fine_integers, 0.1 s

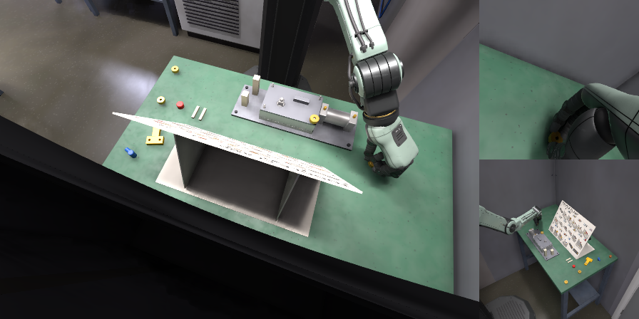R 635 395 841, 1 2 -100, 50 87 2, 14, tips 20 39 148, 31 71 150, 8 71 149, -13 51 67. Base. Camera 978 136 1405, -37 -14 -92, -33 94 -1
63471,39451,84072,8088,30336,359,1369,2032,3855,14777,3071,7148,14974,782,7119,14946,-1344,5125,6747,0,0,0

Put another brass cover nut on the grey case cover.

63478,39461,84858,8088,30335,360,14,2121,5532,14220,2967,6304,14700,758,6228,14568,-1342,5101,6724,-2,0,0
